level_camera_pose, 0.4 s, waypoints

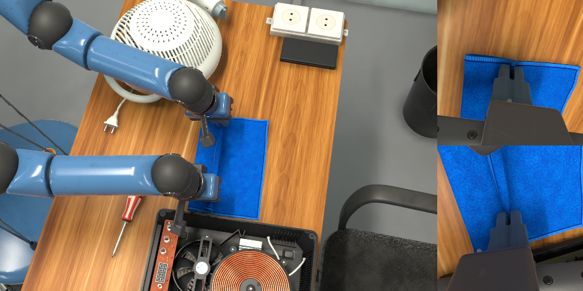R -33 1086 390, 29 94 17, 95 -27 -14, 4. L -7 1087 578, 29 94 17, 95 -27 -14, 3. Camera 1108, -1 90 43, 100 1 0
R492771348529594517595473486004 L498772395529594517595473486003

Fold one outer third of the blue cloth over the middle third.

R489772348529594517595473485000 L496772395529594517595473485000
